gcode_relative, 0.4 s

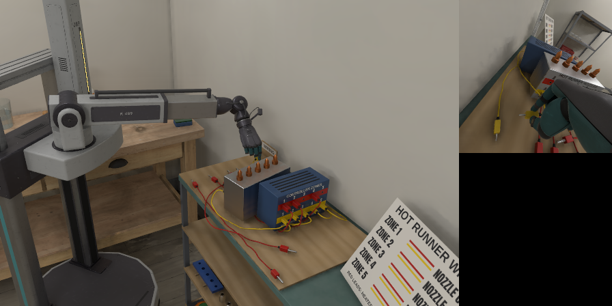R 656 397 952, 16 13 -98, 65 -76 0, 0, tips 10 39 121, 17 59 122, 7 32 70, -8 28 64, -17 31 57. Base. Camera 1206 -1182 1884, -35 80 -48, 92 40 1

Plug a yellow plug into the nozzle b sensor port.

G91 G1 X-6.7 Y-25.2 Z0.0 A0.3 B0.2 C-15.2 S0.5
M100 (thumb) 1.6 0.1 0.1
M100 (middle) 0.0 1.1 0.2
